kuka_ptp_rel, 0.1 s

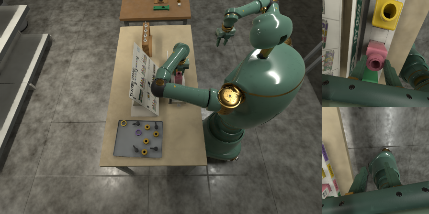R joints 104 58 -87 131 -121 115 -109, 371 -223 201, 0 0 -100, -58 -81 0, 40. L joints 100 35 -95 111 122 -103 63, 444 128 143, 1 0 -100, -71 -70 -1, 39. Torso joints 307. Base. Camera 6 709 1071, 34 -31 -89, -72 -70 -3

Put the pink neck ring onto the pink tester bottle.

L: PTP_REL {A1 -0.33, A2 0.06, A3 -0.08, A4 0.06, A5 -0.45, A6 0.21, A7 -0.07}
L: GRIP(34.6)
